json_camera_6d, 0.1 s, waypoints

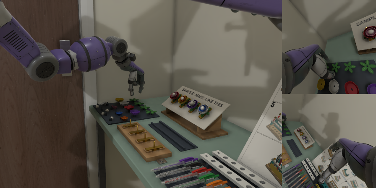R 192 -156 441, -1 96 27, 65 -20 73, 96, tips 15 -12 123, 21 106 124, 4 106 125, -13 107 122. L -20 -11 1047, 0 96 26, -62 20 -76, 23, tips 15 -20 125, 15 -73 125, 7 -44 74, -10 -41 66. Base. Camera 339, 1 -96 -27
{"right": {"position": [0.192, -0.156, 0.441], "rotation": [-0.756, -0.183, 0.628, 0.654, -0.196, 0.730], "gripper": 0.096, "thumb": [0.015, -0.012, 0.123], "index": [0.021, 0.106, 0.124], "middle": [0.004, 0.106, 0.125], "ring": [-0.013, 0.107, 0.122]}, "left": {"position": [-0.020, -0.011, 1.047], "rotation": [0.788, 0.165, -0.593, -0.616, 0.204, -0.761], "gripper": 0.023, "thumb": [0.015, -0.020, 0.125], "index": [0.015, -0.073, 0.125], "middle": [0.007, -0.044, 0.074], "ring": [-0.010, -0.041, 0.066]}, "base": [0.000, 0.000, 0.000]}

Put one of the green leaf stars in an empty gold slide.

{"right": {"position": [0.192, -0.156, 0.440], "rotation": [-0.750, -0.189, 0.633, 0.661, -0.194, 0.725], "gripper": 0.096, "thumb": [0.015, -0.012, 0.123], "index": [0.021, 0.106, 0.124], "middle": [0.004, 0.106, 0.125], "ring": [-0.013, 0.107, 0.122]}, "left": {"position": [-0.027, -0.013, 1.097], "rotation": [0.862, 0.140, -0.487, -0.507, 0.231, -0.830], "gripper": 0.024, "thumb": [0.015, -0.020, 0.124], "index": [0.015, -0.073, 0.125], "middle": [0.007, -0.044, 0.073], "ring": [-0.010, -0.041, 0.065]}, "base": [-0.001, 0.001, 0.000]}
